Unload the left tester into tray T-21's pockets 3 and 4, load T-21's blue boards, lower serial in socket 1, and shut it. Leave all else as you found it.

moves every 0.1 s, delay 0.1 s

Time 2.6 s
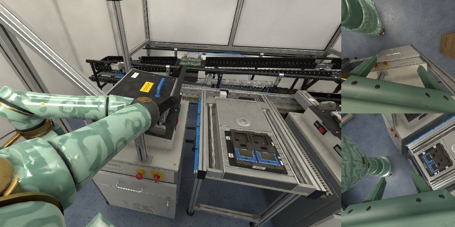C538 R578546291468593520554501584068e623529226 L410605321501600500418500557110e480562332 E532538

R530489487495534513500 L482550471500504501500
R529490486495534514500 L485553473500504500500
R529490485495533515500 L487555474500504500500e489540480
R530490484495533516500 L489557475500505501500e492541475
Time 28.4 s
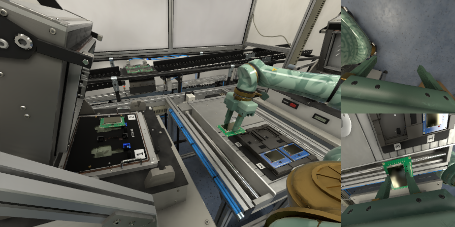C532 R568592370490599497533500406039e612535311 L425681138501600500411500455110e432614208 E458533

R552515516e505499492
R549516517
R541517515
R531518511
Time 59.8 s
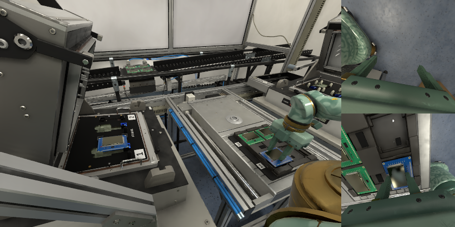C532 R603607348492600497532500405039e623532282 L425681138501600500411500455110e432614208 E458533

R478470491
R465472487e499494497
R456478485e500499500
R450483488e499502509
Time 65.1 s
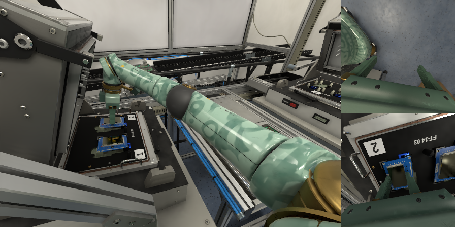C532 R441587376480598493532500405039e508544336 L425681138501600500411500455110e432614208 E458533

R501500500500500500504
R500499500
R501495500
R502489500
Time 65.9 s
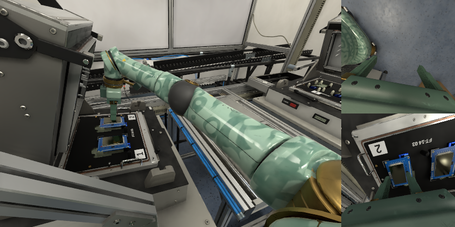C532 R444580377480598493532500405043e514540339 L425681138501600500411500455110e432614208 E458533

R548489516
R551492516
R550489511501497502500
R546482504503494504500
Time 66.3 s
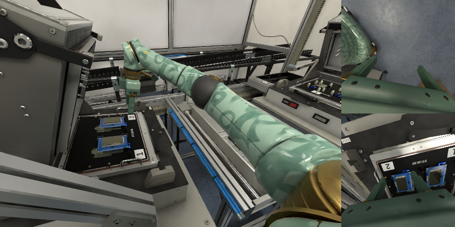C532 R464576383480598494532501405068e534541345 L425681138501600500411500455110e432614208 E458533

R535472493505490506500e546501504
R523465482506487508500
R512462475508486509500
R506461473508486509500
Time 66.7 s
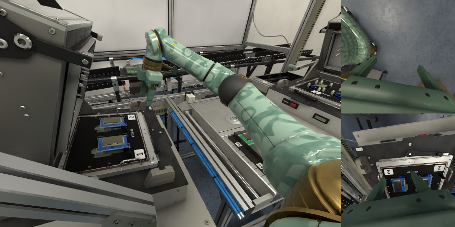C532 R477564379470596498546513412068e551540346 L425681138501600500411500455110e432614208 E458533

R503461471508485510500
R501461470507485510500
R500461470507485510500
R500460470508485510500
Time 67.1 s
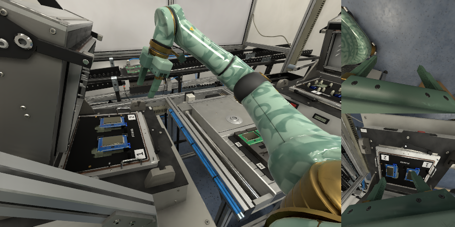C532 R478548368457590502559530425068e558538345 L425681138501600500411500455110e432614208 E458533

R499460470508485510500
R499460471508486509500
R496459471508486510500
R494459470508485510500
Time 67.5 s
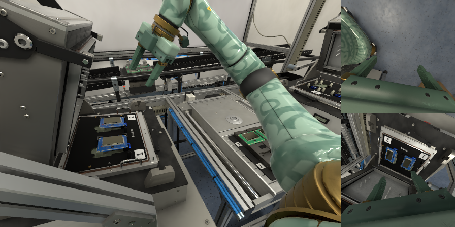C532 R477531356445583503568547444068e559534345 L425681138501600500411500455110e432614208 E458533

R491459470508485510500
R487457471508486510500
R483456471508486509500
R480455472508486509500
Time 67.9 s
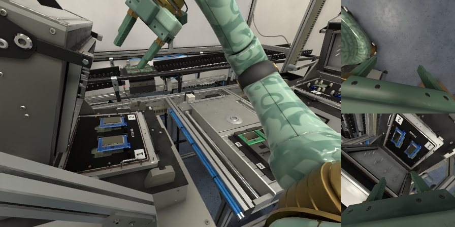C532 R473516345434575500570561462068e555529345 L425681138501600500411500455110e432614208 E458533

R477455472507486510500
R475456473507487510500
R473456475507487509500
R471456475507487509500
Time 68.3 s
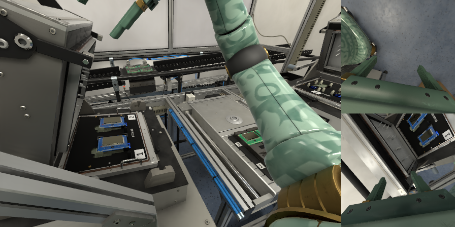C532 R463494332425565493566574486068e541517342 L425681138501600500411500455110e432614208 E458533

R469458475507488509500
R467460475507488510500
R464465475507488509500
R460472475506489508500
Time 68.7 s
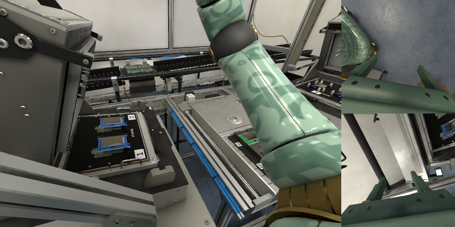C532 R449477322419557485557582506068e528507335 L425681138501600500411500455110e432614209 E458533

R455487478505492507500e463494483
R454503482503495505500
R459513488
R469516492
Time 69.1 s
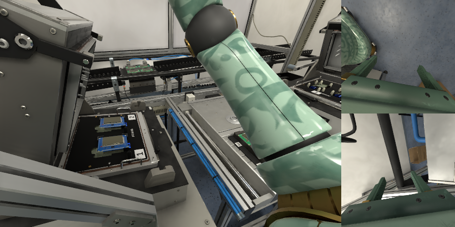C532 R431474313417552479549585517068e514506329 L425681138501600500411500455110e432614209 E458533

R480513495
R487509497
R492505498
R495504499
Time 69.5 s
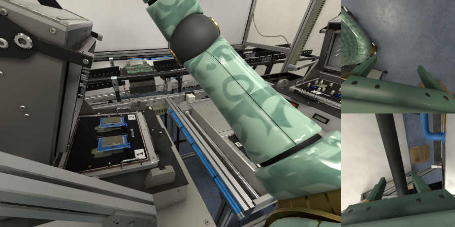C532 R423478312417552480549585517068e511508328 L425681138501600500411500455110e432614208 E458533

R498502499
hold
hold
R500499500500500500460
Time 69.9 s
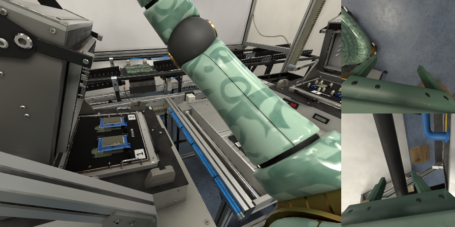C532 R421480311417552480549586517068e510509328 L425681138501600500411500455110e432614208 E458533

R500499500500500500460
R500500499500500500476
R499496499501500501500
hold
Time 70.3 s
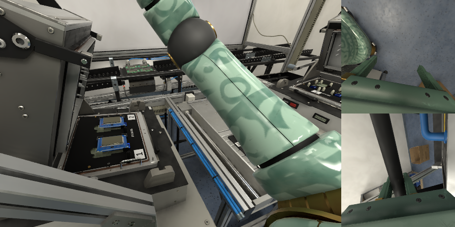C532 R422480311417552480549585517029e510509328 L425681138501600500411500455110e432614208 E458533

hold
R504496500501500501496
R510497502
R520499506501500500500
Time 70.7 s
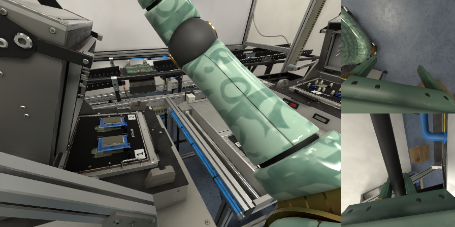C532 R423480312417552480549586517029e512510329 L425681138501600500411501455110e433614208 E458533

R532502510501500499500
R541506514502500498500
R546510516502500497500
R549515517
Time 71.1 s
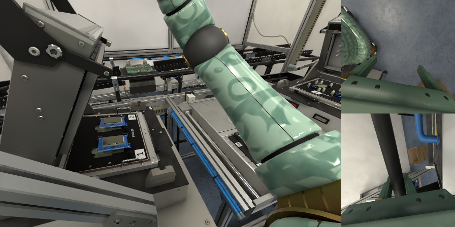C532 R437483317418553481550585517029e522513336 L425681138501600500411501455110e432614209 E458533

R550520518502500497507
R549525518502499496500e536521516
R546528517502499495500
R542531516501500496505
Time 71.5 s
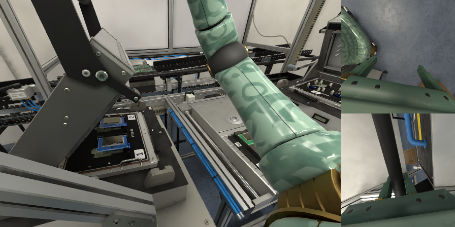C532 R457491324419556481553583519029e537522343 L425681138501600500411500455110e432614209 E458533

R541534516501500496507
R539537515502500496505
R537539515502500496500
R534542514502500496507
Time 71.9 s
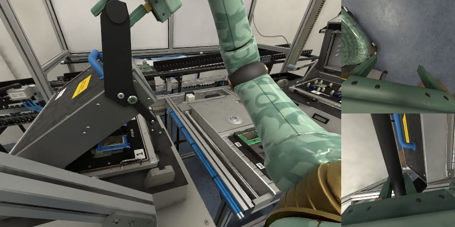C532 R474505330421558482555581519029e555534346 L425681138501600500411500455110e432614209 E458533

R532544514502500496506
R529546513502500495500
R527547512
R524549511501499496500
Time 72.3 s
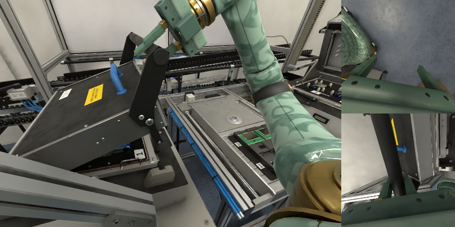C532 R488522334423562483559578520029e574545342 L425681138501600500411500455110e432614209 E458533

R522551511501499496500
R519551510
R516549509501500497500
R510539506501500497500
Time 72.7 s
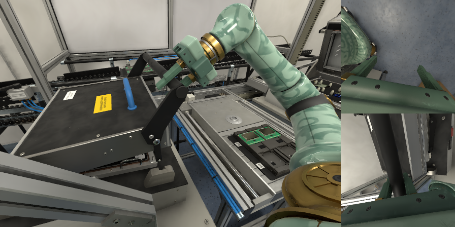C532 R496542338425564482561576521029e595546330 L425681138500600500411500455110e432614209 E458533

R506528505
R503518503501501498500
R502513503
R500508502501500499500
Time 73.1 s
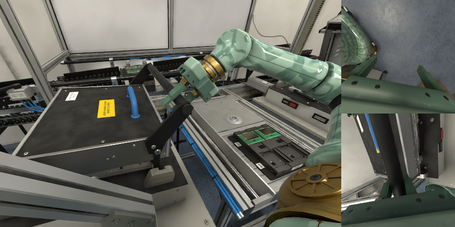C532 R499550338427566484563575522029e603535322 L425681138500600500411500455110e432614209 E458533

R499505501
R499503501
hold
hold
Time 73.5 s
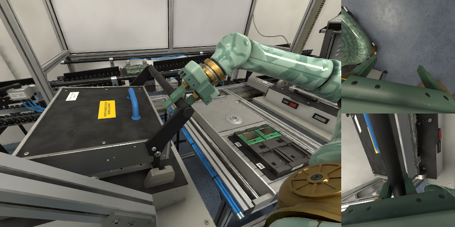C532 R499552338427566484563574522029e604532320 L425681138500600500411500455110e432614209 E458533

hold
R499500500500500500500
hold
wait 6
R500499499500500500539
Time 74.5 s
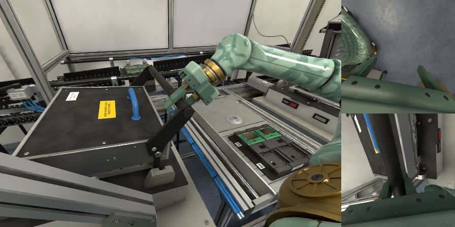C532 R499552338427566484563575522029e604532320 L425681138500600500411500455110e432614208 E458533

hold
R500500500
hold
R501499501
